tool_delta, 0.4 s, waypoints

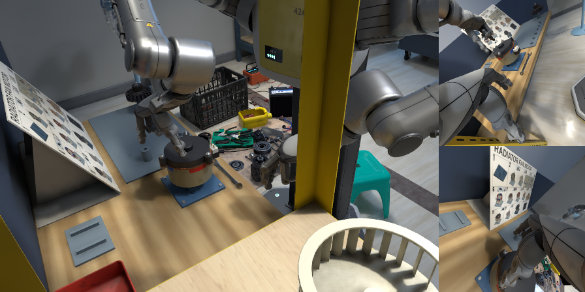R -164 420 628, 0 100 0, -79 0 62, 72, tips 9 -10 133, 16 110 135, 7 47 80, -11 44 71. L 124 485 556, 0 100 0, 98 0 -21, 104, tips 9 10 133, 26 -112 134, 7 -112 135, -11 -43 71. Base. Camera 553, -5 56 82, 100 8 0

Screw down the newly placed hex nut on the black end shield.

R501500505500500500479t503517501i500488500m500500500r500500500 L500500500500500500499t500500501i500500500m500499500r500500500 B500500500
